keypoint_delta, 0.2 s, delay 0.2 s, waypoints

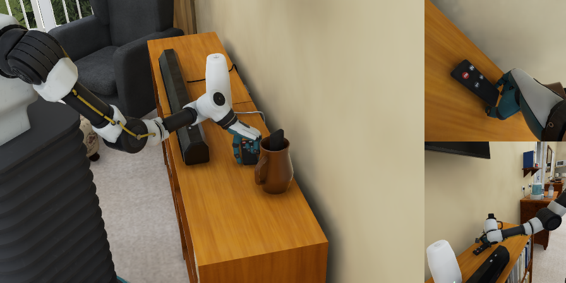R 54 969 1384, 2 97 -26, 100 0 5, 32, tips 14 13 124, 14 78 126, 7 44 74, -10 41 66, -21 39 60. Camera 983, -4 54 84, 100 7 0

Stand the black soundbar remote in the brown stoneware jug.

R501501499515501501480501500t500506500i500497500m500500500r500500500l500499499
